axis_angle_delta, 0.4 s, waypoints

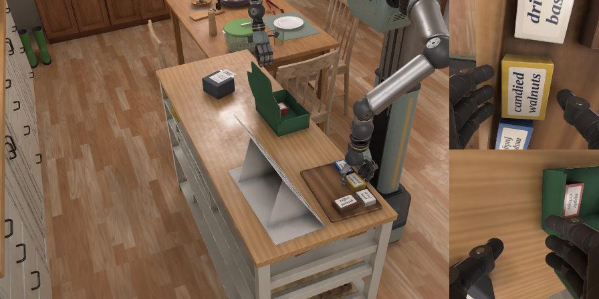R 475 -241 169, 6 38 -92, -4 93 38, 44, tips 0 -31 145, 23 30 147, 0 30 147, -23 30 147. L 437 501 36, 0 0 -100, 100 4 0, 66, tips 0 45 145, 23 -39 147, 0 -39 147, -23 -39 147. Base. Camera 1268 1581 1259, -23 -74 -63, -93 35 -7

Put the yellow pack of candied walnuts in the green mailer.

right position: 0.0 0.0 0.0; gripper: 4.5; thumb: 0.0 0.0 0.0; index: 0.0 0.0 0.0; ring: 0.0 0.0 0.0
left position: -0.1 0.0 -0.1; rotation: -0.48 -0.60 -0.63 0.1; gripper: 5.1; thumb: 0.0 -1.0 0.0; index: 0.0 0.8 0.0; middle: 0.0 0.8 0.0; ring: 0.0 0.8 0.0
base: 0.0 0.0 0.0
